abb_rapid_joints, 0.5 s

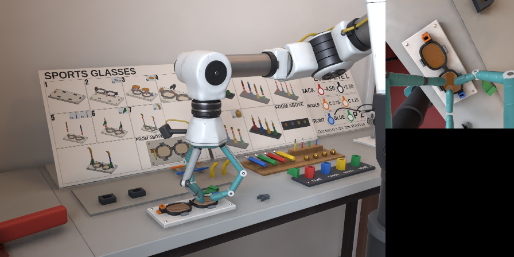R joints 60 8 -87 93 -120 90 -33, 359 131 -3, 0 0 -100, 45 -89 0, 19, tips 0 -15 167, 14 8 167, -14 8 167. Torso joints 411. Camera -278 584 369, 81 -54 -24, -55 -83 0
MoveAbsJ [60.3,8.4,-87.1,93.1,-120.4,89.7,-32.6], vmax, fine, tool0;
g_MoveTo 19.0;
Set_thumb [0.0,-15.2,167.1];
Set_index [14.1,8.0,167.1];
Set_middle [-14.0,8.1,167.4];
Set_torso [411.4];

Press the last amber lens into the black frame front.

MoveAbsJ [60.0,8.2,-87.4,92.2,-120.7,89.1,-33.1], vmax, fine, tool0;
g_MoveTo 16.0;
Set_thumb [0.0,-13.9,167.3];
Set_index [12.6,7.1,167.3];
Set_middle [-12.4,6.8,167.6];
